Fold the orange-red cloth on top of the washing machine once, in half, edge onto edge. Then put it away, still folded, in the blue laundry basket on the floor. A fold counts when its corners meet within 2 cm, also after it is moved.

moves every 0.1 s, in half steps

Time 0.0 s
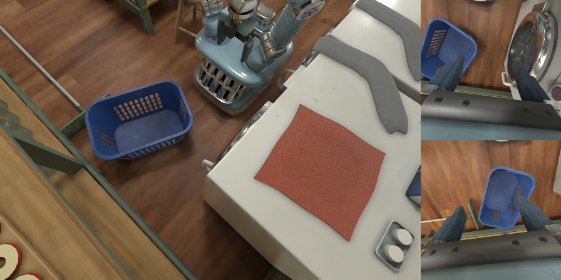C570 R451634449500600500573500432094e491615505 L525637380500600500573500432094e585617417

R500498502 L500498502
R500494502 L500492502
R500482502e500484498 L500482502e498484500
R502466501e500466500 L502466501e500466500
R502452501e500456498 L502452501e500456498
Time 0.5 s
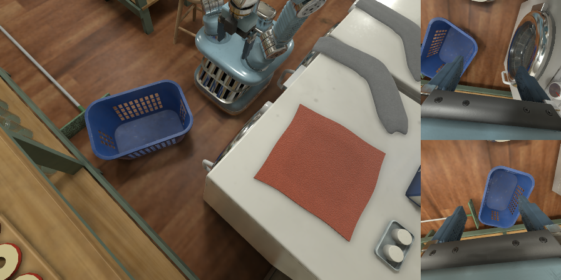C570 R451630449500600500573500432094e491612505 L525633380500600500573500432094e585614417

R500442502e500458490 L502442500e493458496
R500446500e500458490 L500446500e493458498
R500450500e499456494 L500450502e496456499
R502454501e500456500 L500454502e500456500
R502452501e500456500 L500454502e498456500
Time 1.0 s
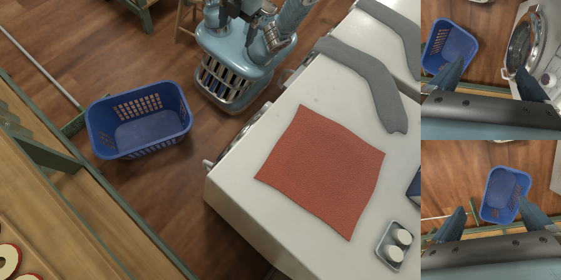C570 R451617449500600500573500432094e491600504 L525620380500600500573500432094e584602417

R500454502e500456500 L500456502e500456500
R500454502e500456500 L500454502e500456500
R500456502e500456500 L502454500e500456500
R502462501e499456506 L502460500e504456501
R500474502e500464508 L500474502e506464501
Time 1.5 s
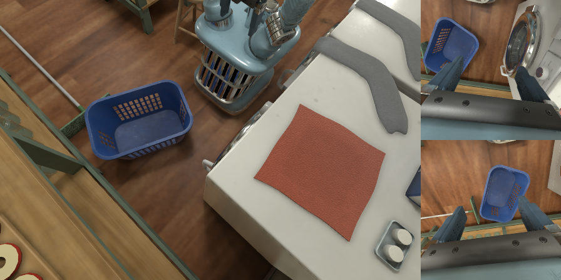C570 R451607449500600500573500432094e491589505 L525610380500600500573500432094e584591417

hold
hold
R502498501
hold
hold
L519498460493500498460
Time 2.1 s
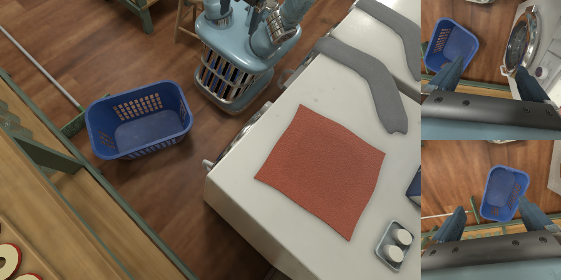C570 R451607449500600500573500432094e491587506 L525609380500600500573500432094e585589417

L538498419488498495460
L551500395486498495463
L551500395485498496500
L551500395483496498500
L549500396484496502500
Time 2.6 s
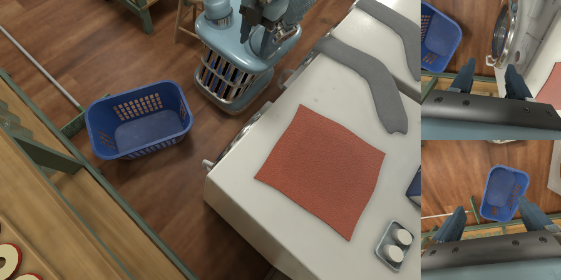C570 R451607449500600500573500432094e491587506 L536610356503599489575490434054e583591412

L549502396484498504500
L549504396483498506500
L549504396483496508500
L549504398484496510500
L546508400484498512500
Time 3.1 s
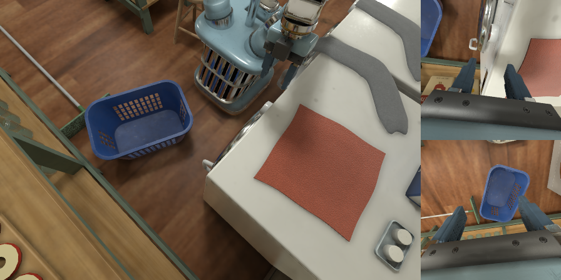C570 R451607449500600500573500432094e491587506 L548612329498597477577487438052e582595403

L544512403485498514500
L543516405486498518500
L543520405484498520500
L543524407483498523500
L544528409481498525500
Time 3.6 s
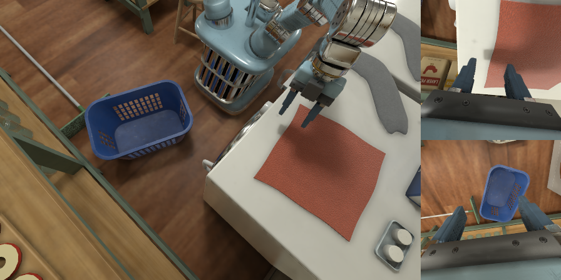C570 R451607448500600500573500432094e491587506 L559617305484592465580492440052e585602393

L543530407482498529500
L539528414484498528500
L526516444488498519500
hold
L500494500
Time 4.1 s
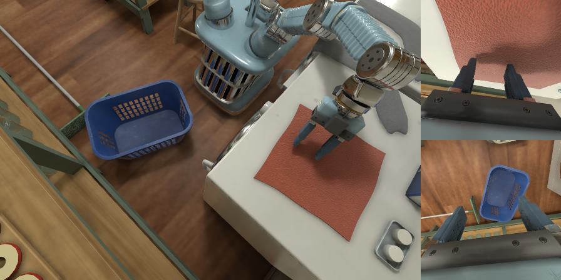C570 R451606448500600500573500432094e491587506 L567623288468584456581500442052e592608386

hold
hold
hold
hold
L497492505
hold
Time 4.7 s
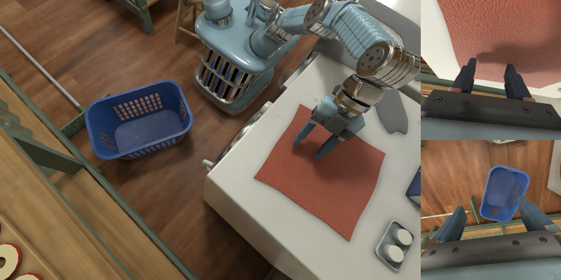C570 R451606448500600500573500432094e491587506 L567623288468584455581500442052e592608387

hold
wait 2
L500502502
L500506502
L501508504
L499508504
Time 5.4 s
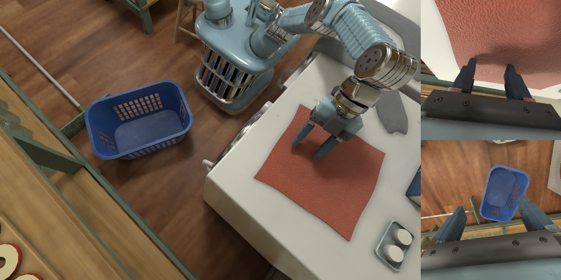C570 R451606448500600500573500432094e491587506 L567625288468584455581500442052e592607388

L499508504
L499508504
L501508504
L500496502
hold
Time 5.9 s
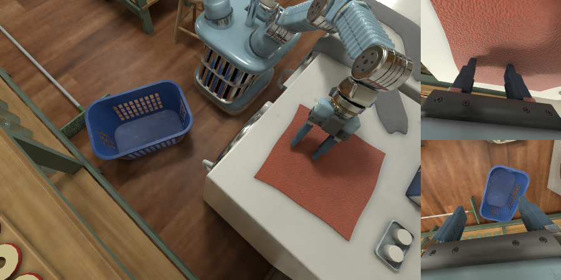C570 R451606449500600500573500432094e491587506 L567626289468583455581500442052e593606389

hold
hold
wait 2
L499498506
L499500515
L498500535500502500500
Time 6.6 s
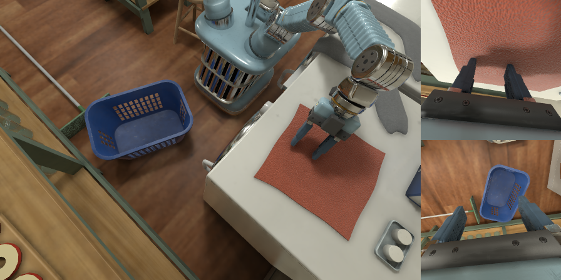C570 R451606448500600500573500432094e491587506 L567626290468584455582500442052e594605390

L497500556500506500500
L498498570
L499498572502506500500
L497498573502506500500
L497500573502506500500
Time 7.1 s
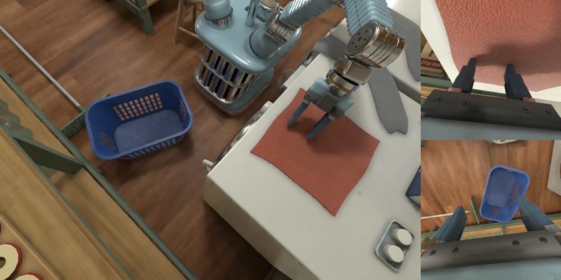C570 R451606449500600500573500432094e491587505 L566626305466583456579500439052e601594407

L499498572500506500500
L498498570500508500500
L496498571502508500500
L496498567502506500500
L497492546
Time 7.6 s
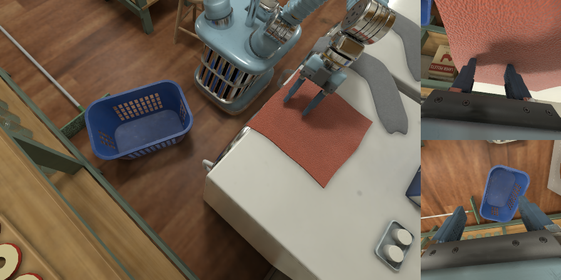C570 R451606449500600500573500432094e491587505 L565626322464583458575500434052e608589423

L495484524501502496490
L487480515496500484490
L480476521491500473500
L479478524488500466500
L479482524487500462500
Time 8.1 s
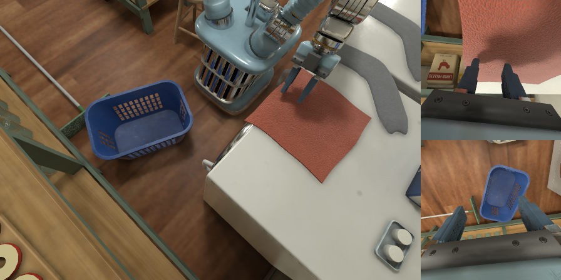C570 R451606449500600500573500432094e491587505 L562622328477586455574485434042e608589426

L479486524485498463500
L478490522483498465500
L480494521481498465503
L482494521479500466500
L482498521478500468500
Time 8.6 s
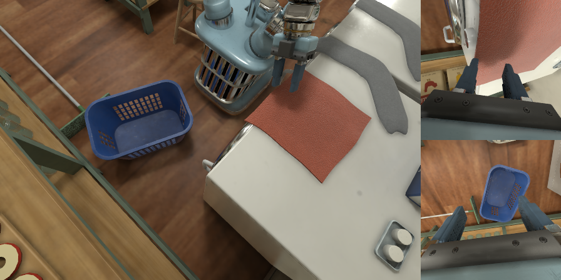C570 R451606449500600500573500432094e491587505 L557620333505581441565453440045e606588426

L482502519476500471500
L482508519475500471500
L482514519473500472500
L487518515473500472500
L490520511473500472500
